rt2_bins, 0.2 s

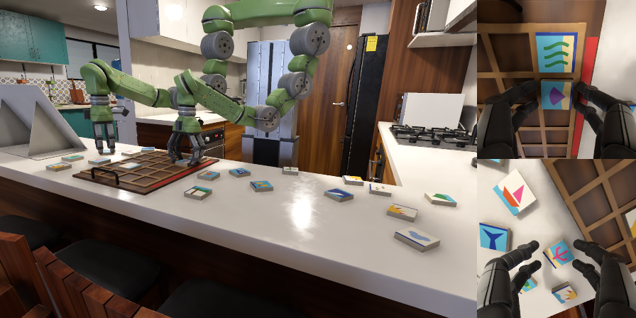R 524 -404 1014, 0 0 -100, 52 85 0, 53, tips 18 -34 146, 18 34 146, -18 34 146, -18 -34 146. L 433 -117 988, 7 0 -100, 3 100 0, 60, tips 19 38 146, 18 -38 147, -18 -38 146, -18 38 146. Base. Camera 1131 413 1225, -87 -41 -26, -43 90 2

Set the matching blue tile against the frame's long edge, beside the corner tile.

0 128 128 128 128 128 128 147 128 128 128 128 128 128 128 128 128 128 128 128 128 129 128 128 128 128 133 128 128 128 128 128 128 128 128 128 128 128 128 128 128 128
